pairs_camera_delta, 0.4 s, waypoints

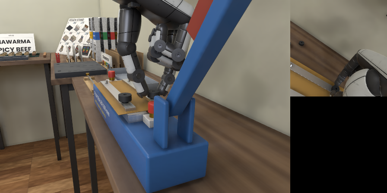R 15 -19 391, 0 96 29, 95 -9 30, 5, tips 23 48 176, 22 85 178, 9 64 89, -14 60 80, -31 59 72. Base. Camera 205, 0 -95 -31

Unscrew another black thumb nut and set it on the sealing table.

position x=+1 y=+0 z=+0 rotation rx=+0.6 ry=-27.7 rz=-8.8 grip=-5 thumb thumb_x=-1 thumb_y=+14 thumb_z=-4 index index_x=+2 index_y=-16 index_z=-5 middle middle_x=+0 middle_y=+0 middle_z=+0 ring ring_x=+0 ring_y=+0 ring_z=+0 little little_x=+1 little_y=+0 little_z=+0 | base forward=+0 left=+0 turn_left=+0.0
